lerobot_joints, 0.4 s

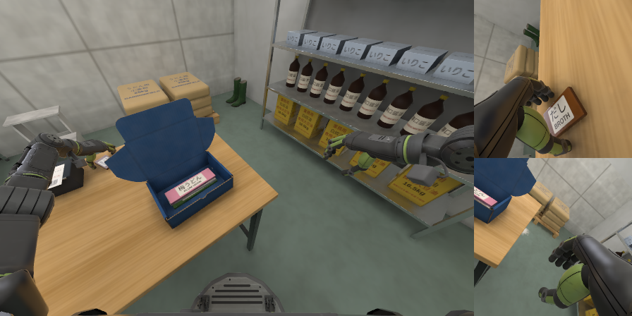R joints 50 95 -42 129 95 -42 2, 402 -284 209, 21 14 -97, 80 55 26, 47, tips 15 16 125, 21 77 126, 4 77 125, -12 78 121, -28 80 109. L joints 62 47 -33 23 79 -54 -77, 599 608 16, 15 30 -94, -88 47 0, 79, tips 15 0 124, 20 -94 125, 4 -94 125, -12 -94 122, -28 -95 107. Torso joints 352. Base. Head 0 46. Camera 100 -1 542, 70 0 -72, 0 -100 0
{"right_j1.pos": 49.6, "right_j2.pos": 95.1, "right_j3.pos": -42.3, "right_j4.pos": 129.5, "right_j5.pos": 95.2, "right_j6.pos": -41.9, "right_j7.pos": 2.2, "right_grip.pos": 48, "right_thumb_x.pos": 14.7, "right_thumb_y.pos": 15.9, "right_thumb_z.pos": 124.6, "right_index_x.pos": 21.1, "right_index_y.pos": 77.5, "right_index_z.pos": 125.8, "right_middle_x.pos": 3.9, "right_middle_y.pos": 77.4, "right_middle_z.pos": 125.3, "right_ring_x.pos": -12.2, "right_ring_y.pos": 78.5, "right_ring_z.pos": 121.4, "right_little_x.pos": -27.9, "right_little_y.pos": 80.4, "right_little_z.pos": 109.2, "left_j1.pos": 62.1, "left_j2.pos": 47.2, "left_j3.pos": -33.2, "left_j4.pos": 22.9, "left_j5.pos": 79.2, "left_j6.pos": -54.1, "left_j7.pos": -77.3, "left_grip.pos": 83, "left_thumb_x.pos": 15.1, "left_thumb_y.pos": 0.1, "left_thumb_z.pos": 124.3, "left_index_x.pos": 19.8, "left_index_y.pos": -94.3, "left_index_z.pos": 125.3, "left_middle_x.pos": 4.0, "left_middle_y.pos": -94.0, "left_middle_z.pos": 125.2, "left_ring_x.pos": -12.5, "left_ring_y.pos": -94.4, "left_ring_z.pos": 121.5, "left_little_x.pos": -27.8, "left_little_y.pos": -94.9, "left_little_z.pos": 106.6, "t1.pos": 351.8, "forward.pos": 0.0, "left.pos": 0.0, "turn_left.pos": 0.0, "pan.pos": 0.0, "tilt.pos": 45.9}

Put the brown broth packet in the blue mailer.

{"right_j1.pos": 49.6, "right_j2.pos": 95.1, "right_j3.pos": -42.2, "right_j4.pos": 129.5, "right_j5.pos": 95.2, "right_j6.pos": -42.0, "right_j7.pos": 2.2, "right_grip.pos": 49, "right_thumb_x.pos": 14.5, "right_thumb_y.pos": 15.7, "right_thumb_z.pos": 124.9, "right_index_x.pos": 20.9, "right_index_y.pos": 77.9, "right_index_z.pos": 126.1, "right_middle_x.pos": 3.9, "right_middle_y.pos": 77.4, "right_middle_z.pos": 125.4, "right_ring_x.pos": -12.2, "right_ring_y.pos": 78.3, "right_ring_z.pos": 121.3, "right_little_x.pos": -28.0, "right_little_y.pos": 80.5, "right_little_z.pos": 109.2, "left_j1.pos": 62.0, "left_j2.pos": 47.5, "left_j3.pos": -33.9, "left_j4.pos": 23.9, "left_j5.pos": 78.2, "left_j6.pos": -54.5, "left_j7.pos": -75.8, "left_grip.pos": 31, "left_thumb_x.pos": 17.2, "left_thumb_y.pos": -41.3, "left_thumb_z.pos": 119.3, "left_index_x.pos": 20.4, "left_index_y.pos": -72.0, "left_index_z.pos": 125.5, "left_middle_x.pos": 4.0, "left_middle_y.pos": -81.4, "left_middle_z.pos": 124.7, "left_ring_x.pos": -12.5, "left_ring_y.pos": -87.8, "left_ring_z.pos": 121.5, "left_little_x.pos": -27.8, "left_little_y.pos": -90.0, "left_little_z.pos": 109.0, "t1.pos": 351.6, "forward.pos": 0.0, "left.pos": 0.0, "turn_left.pos": 0.0, "pan.pos": 0.0, "tilt.pos": 45.9}
